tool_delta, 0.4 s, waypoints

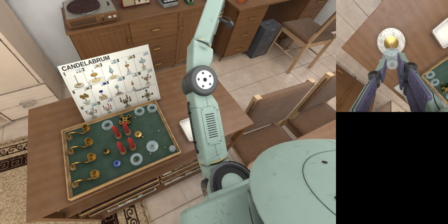R 191 485 687, 0 100 -2, -32 -2 -95, 21. Base. Camera 763, 1 83 55, 100 -2 0

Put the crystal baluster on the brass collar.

R498498609500500500494
